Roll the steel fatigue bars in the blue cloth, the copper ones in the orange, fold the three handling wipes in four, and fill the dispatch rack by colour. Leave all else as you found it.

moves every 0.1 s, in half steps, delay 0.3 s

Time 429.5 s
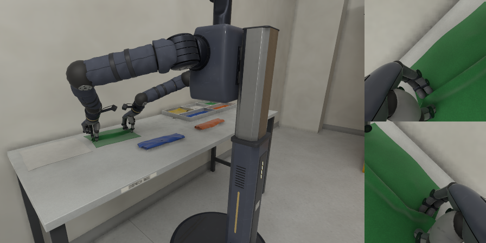C516 R419598536499600501419499559023t515530622i523568624m506568624r490541563l479539557e507524561 L383597503500600500561500421014t516466623i523437625m506437624r490459564l479461558e419510418

R502506503t500504499m500496499r500500497l500501498 L502502499501500502500i500503500m500502500l501499498
Rt500504500i499496500m500497500l500500498 Lt500496499r500499497l500500498
R501504504500502500500m500497500r500501497l500500498 L499504498501500502500i500504499m499503500r500499497l500500498
Rt500503500i500497500m500497500l500501498 Lt500495499i499504499l500500498
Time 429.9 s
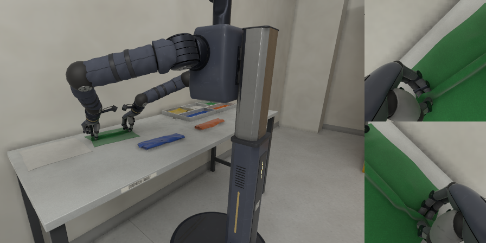C516 R419598537498600502419497559006t516540620i523562623m506561622r490541560l479540555e507525560 L383598503499600501561502421000t516456620i523442623m506442622r490459561l479460555e419510417

R501504504500500500500t500504499i500496500m500496500 L500504500501500502500t500494498i499504499m500504499r500499498l500499498
Rt500505499r499501498l500501499 Li499505499r500499498
R500504503i499496499m500496499l500501499 L499504498l500499499
Rt500506498i499495499m500495498r499501499 Lt500493498r500499499l500499499
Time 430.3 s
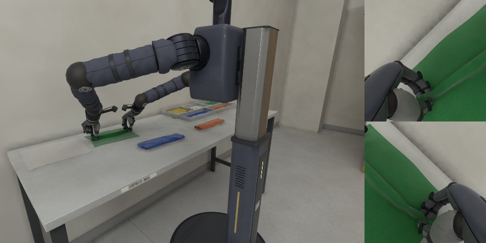C516 R419598537497600502419497559002t516542621i523559623m506559623r490541557l479541552e507525560 L383598503498600502561503421000t516456621i523443624m506443623r490458558l478460553e420511416

Rr500501499 Lm499504499
hold
Rt500507498m500495499 Lt500492497i499506498
R501502502 L499500498m500505498
R501496504i500495498 L499494498i499507498
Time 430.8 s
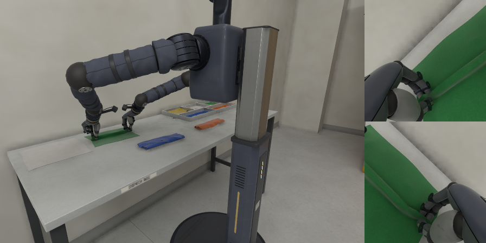C516 R418598537497600502419496559000t517543621i523557624m506557623r490543556l478542551e507525560 L383598503497600503561504421000t516456621i523443624m506444624r490457556l478458551e420511416

R500490503t500508497i500494498m499494497 L498488501
R498482501 L501482502
R498478501 L503478500
R500478503501502502500m500495498 L502478499
R500480503 L502478499
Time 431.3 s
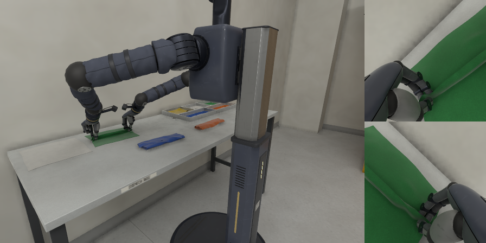C516 R418597537498600502419497559000t517543622i523557624m506557624r490543556l478542551e507524561 L383597503497600502561503421000t516456621i523443625m506445624r490457556l478458551e420510415

R498482501 L500480500
R498484501t500509497 L500482500500502500500e497486500
R500486500 L502486499e497484500
R500490500i498494498 L502492499e499492498
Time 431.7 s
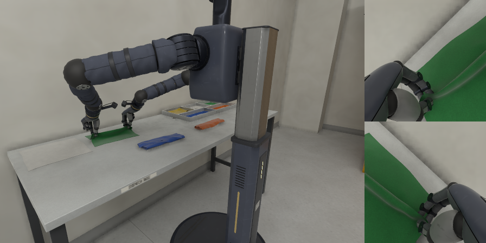C516 R418592538497600502420496560000t517543622i524556624m506555623r490543556l478542551e507522562 L383592503497600503561504421000t516456621i523443625m506445624r490457556l478458551e420508414

Rm500495498 L500496500
hold
Ri499493498
hold
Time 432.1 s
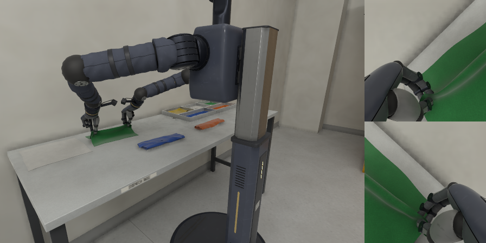C516 R418589538497600503420496560000t517543622i524557624m506555624r490543556l478542551e507521563 L383589503497600503561504420000t516456621i523443625m506445624r490457556l478458551e419506413

hold
Rt500510496m500494498
R502500499
Ri499493498
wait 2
R503488500t500511496m499494497e499488506 L503488500
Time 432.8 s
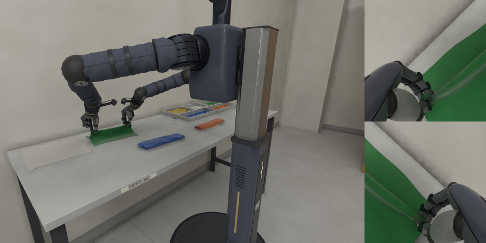C516 R418589538497600502420496559000t517543622i523556625m506555624r490543556l478542551e507521563 L383589503497600503561504420000t516456621i523443625m506445624r490457556l478458551e419506413

R504476502e501480512 L506476501
R505466504i498493497 L507464500502498499500
R507462502500498500500 L508460501
R507460502 L507460500501498502500
R507462502501498502500 L509462498
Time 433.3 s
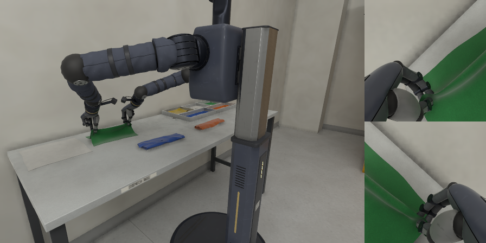C516 R418587538497600502420496559000t517542623i524556625m506554624r490543556l478542551e507519564 L384586503497600502561504421000t516456621i523443625m506445624r490457556l478458551e419504412

R507464502501498502500 L510466500501498502500
R508468504 L511470502
R510472507501496502500 L516472501500496500500
R512476509501492502500 L521474502501492502500
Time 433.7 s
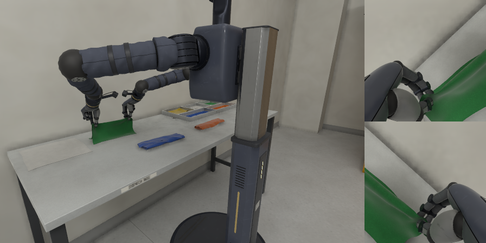C516 R420579539496600503419495558000t517542623i523556625m506554624r490543556l478542551e508515568 L385578503497600504562505421000t516456621i523443625m506445624r490457556l478458551e420501409

R514478512501488502500e517480527 L530476500502488503500
R516478515502486503500 L537478500502486503500
R519476519502484503500 L543478501501484502500
R521478519502480503500 L547480503502482503500
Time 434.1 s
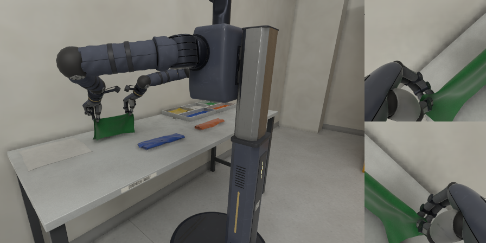C516 R422572540495600504417494556000t517543623i523556625m506554624r490543556l478542551e510512572 L389572503496600504564506424000t516456621i523443625m506445624r490457556l478458551e420500407

R521482522501480504500 L550484503502480503500e498500504
R521486522501480504500 L552488504502480503500e496502515
R523490521501480502500 L551490505502480503500
R523494521501480502500 L551496505501480502500
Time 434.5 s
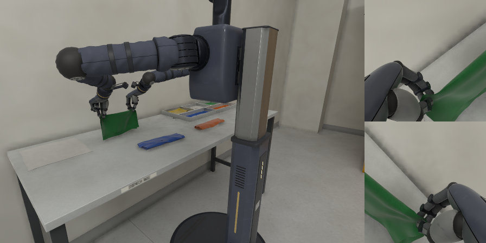C516 R425567544492600505411491545000t517543623i523556625m506554624r490543556l478542551e516508579 L397567503493600506573509432000t516456621i523443625m506445624r490457556l478458551e421501405

R521498519500480503500 L552498504501480502500
R523500521500480503500 L555498507501480502500
R525500521500480503500 L559500509501480502500
R525500521500478503500 L563502511501480502500
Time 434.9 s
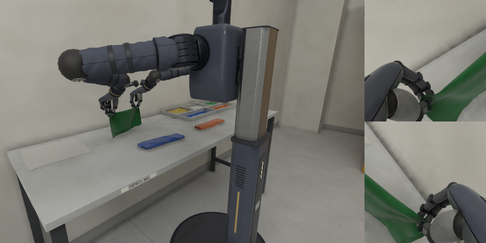C516 R430565548489599504406488531000t517543623i523556625m506554624r490543556l478542551e524506585 L408565504490599506582512445000t516456621i523443625m506445624r490457556l478458551e420502409

R528500521500478503500e541484522 L567502513500478503500e493520572
R530500520500478503500 L568502514500478503500e498522581
R531500522501478502500 L568500514500478503500e503528582
R530502520500476500500 L568502514498478501500e510534584
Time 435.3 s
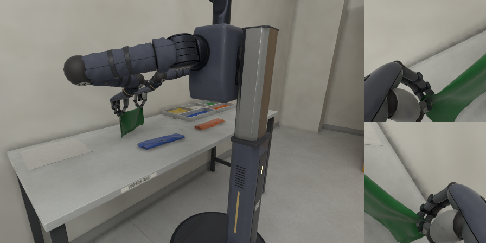C516 R435565552486599502402486515000t517543623i523556625m506554624r490543556l478542551e533505591 L421565506487599506590514458000t516456621i523443625m506445624r490457556l478458551e418507418

R529502519498478501500 L567502513498478501500e516534585
R527502517500480503500 L563502515500478500500e518518589
R527500517498480501500 L562502516500480500500e514466604
R526500515498482501500 L555502514498482501500e512426608
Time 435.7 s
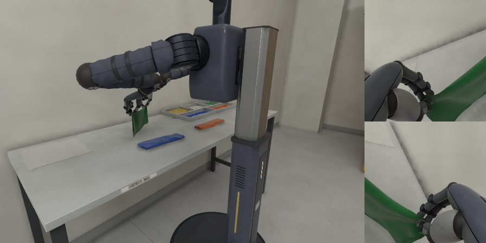C516 R442565557485599500401485498000t517543623i523556625m506554624r490543556l478542551e542501595 L436565509485599504595516474000t516456621i523443625m506445624r490457556l478458551e419513436

R521500515500484500500 L544500510500484503500e519432593
R517502510500488500500 L536500505498488501500e522452571
R508498504500494500500 L521500502500492500500e515474541
R503500500500498500500
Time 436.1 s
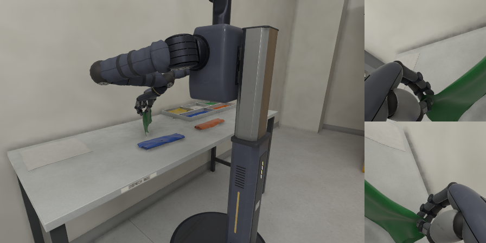C516 R447565560483599497403483484000t517543623i523556625m506554624r490543556l478542551e548497598 L449566512483599502598517489000t516456621i523443625m506445624r490457556l478458551e422507457

L500500500499500498500
hold
hold
hold
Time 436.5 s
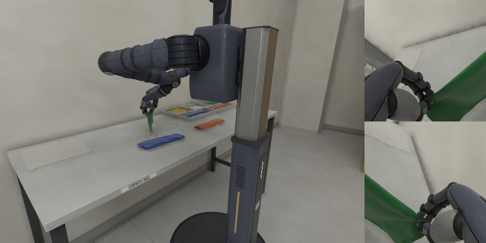C516 R450566562483599496404483478000t517543623i523556625m506554624r490543556l478542551e550494598 L454566513482598501598518495000t516456621i523443625m506445624r490457556l478458551e425501467

hold
hold
hold
hold
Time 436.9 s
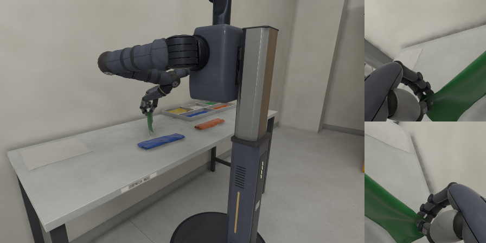C516 R450566562483599496404483478000t517543623i523556625m506554624r490543556l478542551e550494598 L454566513483598501598517495000t516456621i523443625m506445624r490457556l478458551e425501467

hold
hold
hold
hold
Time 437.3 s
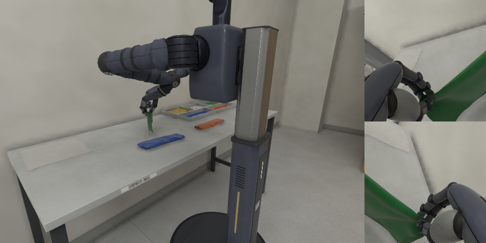C516 R450566562483599496404483478000t517543623i523556625m506554624r490543556l478542551e550494598 L454566513483598501598517495000t516456621i523443625m506445624r490457556l478458551e425501467

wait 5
R492504499 L492504499e499490498
R482508499 L482508499e495482494
R475512496 L475512496e492478489
R472514496 L472514496500500497500e490480483
R472516499502500499500 L470514497
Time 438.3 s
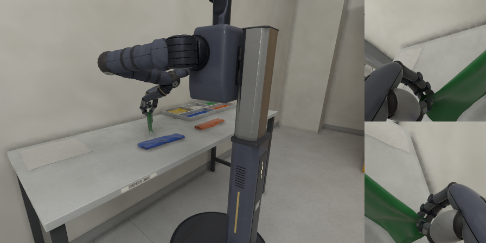C516 R449566562483599496404483478000t517543623i523556625m506554624r490543556l478542551e549495598 L453566513483598501598517495000t516456621i523443625m506445624r490457556l478458551e425500466

R472516499 L470514497
R470516497500500497500 L470516497500500497500
R470516497500500497500 L469516498
R468518497502500496500 L468518497499500496500
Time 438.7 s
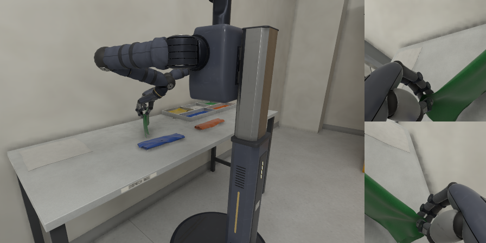C516 R443569561484599497404484478000t517543623i523556625m506554624r490543556l478542551e543496596 L447569512484599501599516495000t516456621i523443625m506445624r490457556l478458551e423497463

R466520498501500494500 L466518498499500496500
R465520496501500494500 L466518498499500496500
R465520496502500496500 L466520498501500494500
R468518497502500496500 L468520497501500494500
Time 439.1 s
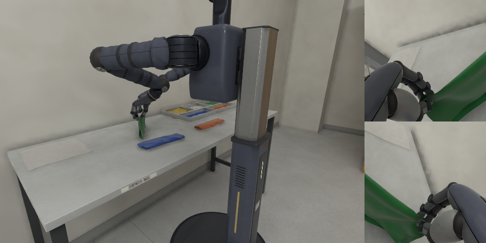C516 R437573561486599497403486478000t517543623i523556625m506554624r490543556l478542551e536497593 L441573512486599500599514495000t516456621i523443625m506445624r490457556l478458551e421497458

R469518498502500496500 L468518497499500496500
R470520497502500496500 L470518497499500496500
R470522497502500496500 L470520497499500496500
R470520497500500497500 L470522497501500494500
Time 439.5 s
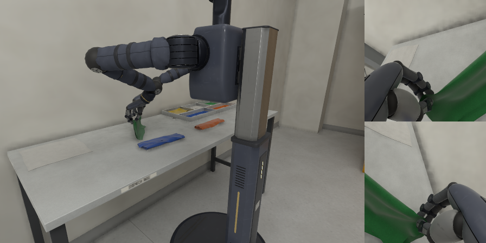C516 R429577560491600498403490478000t517543623i523556625m506554624r490543556l478542551e527500588 L433577511490600500599510495000t516456621i523443625m506445624r490457556l478458551e419498452

R470520497500500497500 L470524497
R470522497502500496500 L470524497500500497500t501491497
R470522497502500496500 L472522499499500496500
R472522499502500496500 L472520499499500496500
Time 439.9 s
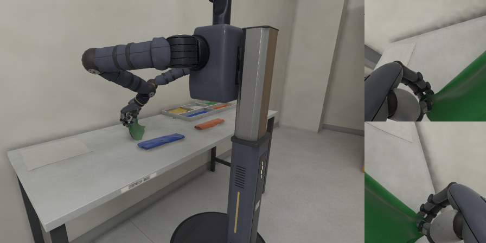C516 R423582559494600499403494478000t517543623i523556625m506554624r490543556l478542551e520504583 L427582511494600500600506495000t516456621i523443625m506445624r490457556l478458551e418499448

R472522499502500496500 L472522496502500496500i499507498m500505498
R472522499500500497500 L474522495500500497500
R473522497500500497500 L475520496499500496500
R477518499502500496500 L477516499t501490496
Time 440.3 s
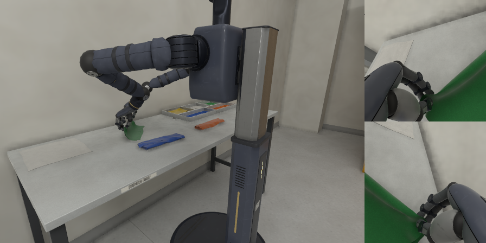C516 R417587559497600500403497478000t517543623i523556625m506554624r490543556l478542551e514510576 L421587510497600500600503495000t516456622i523443625m506444624r490457556l478458551e418501445

R480518500 L479516498500500497500i499507497
R480514500502500499500 L482514499500500497500
R484512499502500499500 L486512498500500497500
R492506499 L492506499
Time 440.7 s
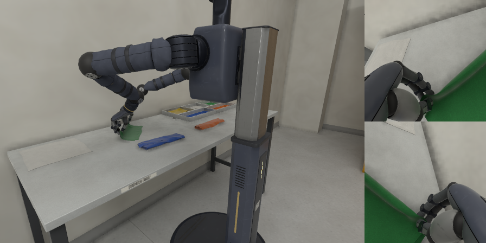C516 R411591559500600500403500477000t517543623i523556625m506554624r490543556l478542551e508515568 L415591510500600500600500495000t516456622i524443625m506444624r490457556l478458551e418502442

hold
hold
hold
R500500500 L500500500
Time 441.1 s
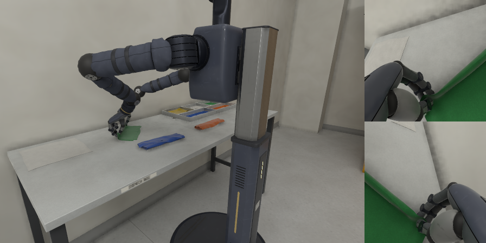C516 R408594558502600501403502477000t517543623i523556625m506554624r490543556l478542551e504518561 L412594509502600500600498495000t516456622i524443625m506444624r490457556l478458551e418504441

hold
R503500500t499504498i500498499m500500499r500499502l500499501 L503500500t500498499i499502499m500500499r500501502l500501501
R506498501t498490501i501508500m501510501r500498506l501499503 L506498501t499511502i499493501m500491501r500501504l501501503
R508498501t498481502i501514501m501516501r500497507l501497506 L507498502t499520502i500486500m500485501r500503507l501503506
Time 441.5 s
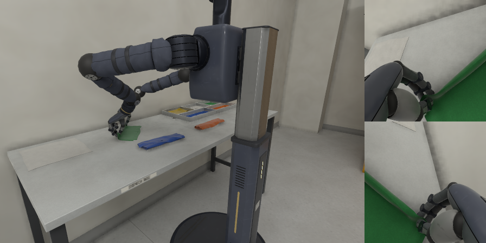C516 R408594558501600501403501477000t517543623i523556625m506554624r490543556l478542551e504518561 L412594509501600500600499495000t516456622i524443625m506444624r490457556l478458551e418504441

R508498501t498479502i500515501m501517501r500499507l501498507 L508498501t499521502i500486500m500486501r500502508l501502507
R507498500t499487501i500509500m500509500 L507498500i500491500
R504496499i500503500m500503500r500501503 L504498499r500500502
R503494500t500499500r500500502l500500501 L503494498r500500501l500500501
